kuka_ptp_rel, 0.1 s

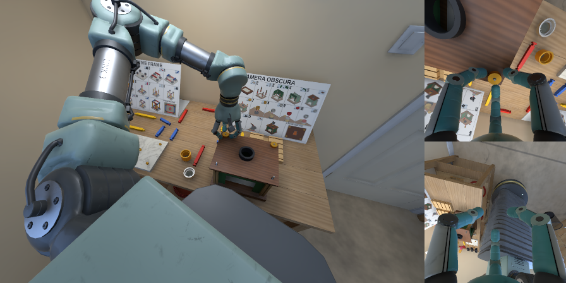R joints 4 124 -8 108 -68 89 -19, 336 -428 322, 0 29 -96, -100 0 0, 49, tips 0 -33 147, 28 16 147, -28 16 146. L joints 119 43 -126 117 -99 79 -161, 438 225 180, 0 0 -100, -92 38 0, 33, tips 0 24 147, 21 -14 147, -22 -11 146. Torso joints 330. Base. Head 35 50. Camera 88 43 600, 52 37 -77, 57 -82 0

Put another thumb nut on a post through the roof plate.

R: GRIP(49.4)
L: PTP_REL {A1 0.61, A2 0.03, A3 0.20, A4 0.13, A5 0.41, A6 0.53, A7 -0.25}
L: GRIP(34.8)
